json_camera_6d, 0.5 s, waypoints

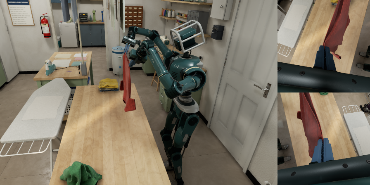R -108 -326 1528, -30 93 -21, -91 -34 -23, 2. L -52 -184 1260, -50 44 75, 87 23 44, 2. Base. Camera 1790, 2 -89 -46
{"right": {"position": [-0.108, -0.326, 1.528], "rotation": [0.284, -0.119, -0.952, -0.911, -0.343, -0.229], "gripper": 0.002}, "left": {"position": [-0.052, -0.184, 1.260], "rotation": [-0.025, -0.869, 0.494, 0.866, 0.228, 0.445], "gripper": 0.002}, "base": [0.000, 0.000, 0.000]}

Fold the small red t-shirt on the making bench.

{"right": {"position": [-0.108, -0.326, 1.528], "rotation": [0.284, -0.119, -0.951, -0.911, -0.342, -0.230], "gripper": 0.000}, "left": {"position": [-0.052, -0.184, 1.260], "rotation": [-0.026, -0.869, 0.494, 0.866, 0.227, 0.445], "gripper": 0.000}, "base": [0.000, 0.000, 0.000]}
